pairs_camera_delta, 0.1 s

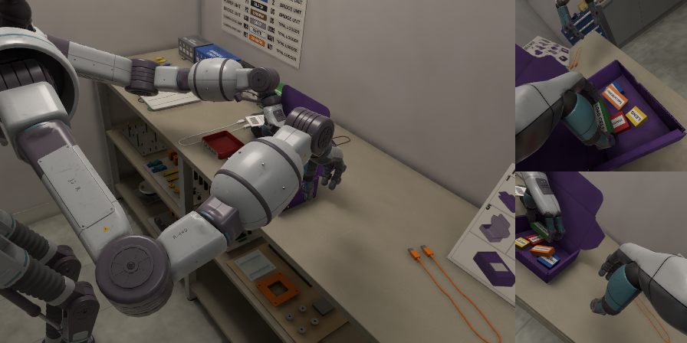R 157 40 1124, -6 82 58, 68 -39 62, 60, tips 22 18 153, 29 98 155, 6 98 155. L 58 -45 1418, -6 82 57, -58 -49 65, 81, tips 22 -4 154, 30 -105 155, 6 -106 154. Base. Camera 1697, 6 -82 -57

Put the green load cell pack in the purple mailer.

R: position x=+0 y=+0 z=+0 thumb thumb_x=+0 thumb_y=+0 thumb_z=+0 index index_x=+0 index_y=-1 index_z=+0 middle middle_x=+0 middle_y=+0 middle_z=+0 | L: position x=-1 y=+17 z=+12 rotation rx=+0.1 ry=+0.1 rz=-0.1 grip=-15 thumb thumb_x=+1 thumb_y=-13 thumb_z=+0 index index_x=+0 index_y=+9 index_z=+0 middle middle_x=+0 middle_y=+5 middle_z=+0 | base forward=+0 left=+0 turn_left=+0.0
